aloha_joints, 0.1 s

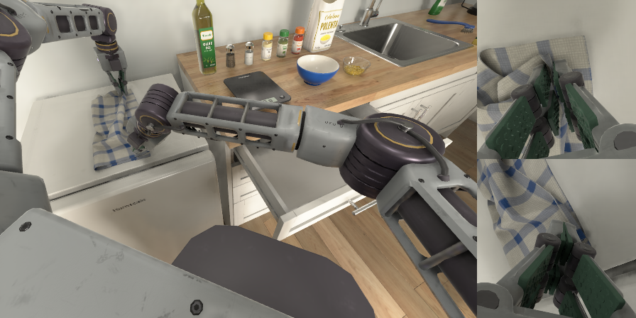R joints 86 -19 -91 76 -107 51 -70, 388 438 132, 11 63 -77, -13 -76 -64, 0. L joints -61 132 23 45 127 -75 39, 622 710 127, -5 15 -99, 84 -53 -12, 7. Torso joints 231. Camera 100 32 553, 61 22 -76, 34 -94 0
[-1.072, 2.300, 0.401, 0.780, 2.215, -1.313, 0.679, 0.06, 1.496, -0.327, -1.594, 1.334, -1.866, 0.884, -1.225, 0.00, 0.231]

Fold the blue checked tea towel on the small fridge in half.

[-1.053, 2.293, 0.407, 0.807, 2.199, -1.285, 0.642, 0.04, 1.496, -0.327, -1.594, 1.334, -1.865, 0.884, -1.225, 0.00, 0.231]
